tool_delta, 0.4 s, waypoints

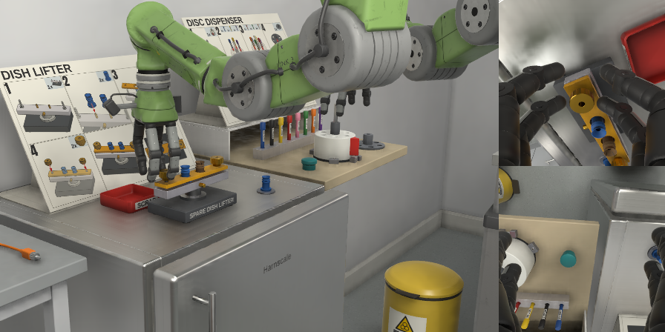R 216 250 1422, 0 100 0, -53 0 -85, 126, tips 18 -74 147, 18 74 147, -18 74 147, -18 -74 147. L -167 324 1143, 0 100 0, -44 0 90, 32, tips 18 24 147, 18 -24 146, -18 -24 147, -18 24 147. Base. Camera 422, 0 27 96, 100 -1 0

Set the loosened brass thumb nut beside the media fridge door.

R500500500500500500500 L495515500499500594500t500500500i500500500m500500500r500500500 B500500500
